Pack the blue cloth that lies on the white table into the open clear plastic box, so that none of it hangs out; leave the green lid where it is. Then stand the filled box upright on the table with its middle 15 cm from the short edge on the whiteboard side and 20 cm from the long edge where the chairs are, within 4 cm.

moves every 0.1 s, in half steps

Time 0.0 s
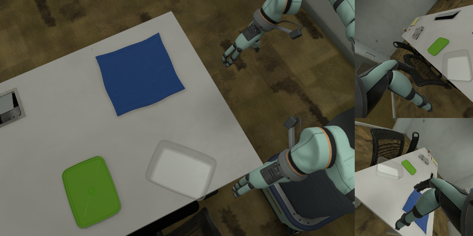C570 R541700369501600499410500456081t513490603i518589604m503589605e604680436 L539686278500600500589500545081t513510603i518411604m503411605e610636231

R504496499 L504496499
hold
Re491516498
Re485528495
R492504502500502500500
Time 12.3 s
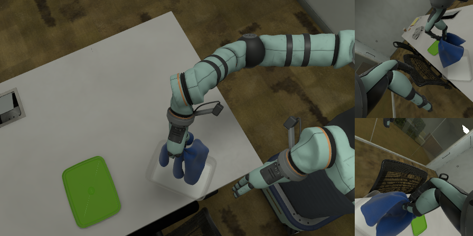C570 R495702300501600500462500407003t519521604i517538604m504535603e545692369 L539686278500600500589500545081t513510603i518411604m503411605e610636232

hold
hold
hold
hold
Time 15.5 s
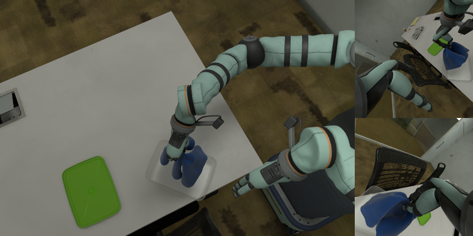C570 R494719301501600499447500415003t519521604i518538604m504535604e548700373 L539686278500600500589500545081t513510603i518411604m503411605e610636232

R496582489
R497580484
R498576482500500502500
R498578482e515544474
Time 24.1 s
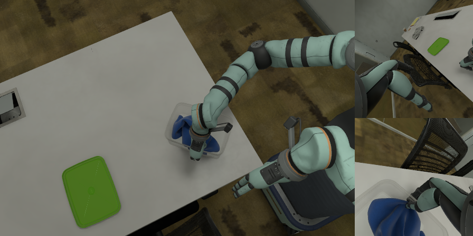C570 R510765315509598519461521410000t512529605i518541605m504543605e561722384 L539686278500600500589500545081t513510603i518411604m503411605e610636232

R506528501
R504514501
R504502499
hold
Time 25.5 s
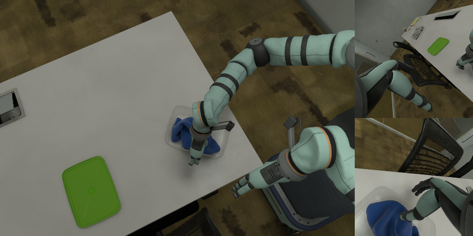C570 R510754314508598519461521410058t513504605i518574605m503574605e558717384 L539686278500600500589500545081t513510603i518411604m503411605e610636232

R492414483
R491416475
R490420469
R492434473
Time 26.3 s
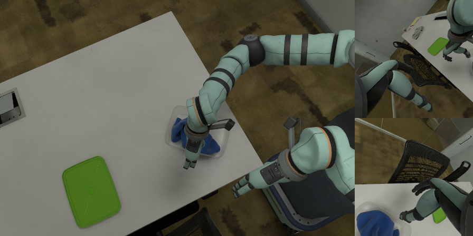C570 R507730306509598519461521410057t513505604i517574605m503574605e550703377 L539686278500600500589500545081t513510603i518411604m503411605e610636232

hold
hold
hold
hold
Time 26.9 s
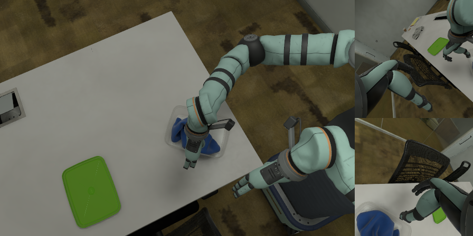C570 R507730306509598519461521410057t513505604i517574605m503574605e550703377 L539686278500600500589500545081t513510603i518411604m503411605e610636232

done
